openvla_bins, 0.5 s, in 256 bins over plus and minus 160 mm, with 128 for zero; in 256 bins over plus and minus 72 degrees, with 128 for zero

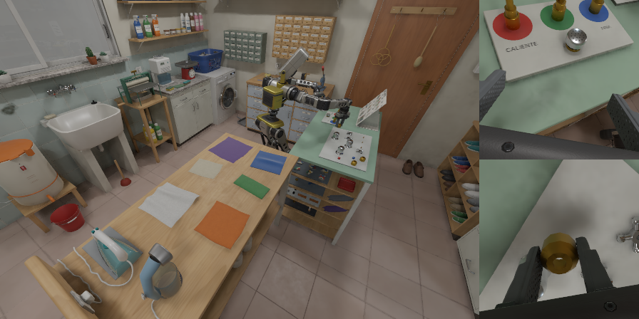R 868 -301 1746, 0 78 63, 96 -17 21, 37. L 867 -597 2104, 33 93 -15, -90 27 -34, 110. Base. Camera 1797, 1 -78 -63

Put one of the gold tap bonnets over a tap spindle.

145 76 133 128 110 114 73 128 128 128 128 128 128 255 128 128 128
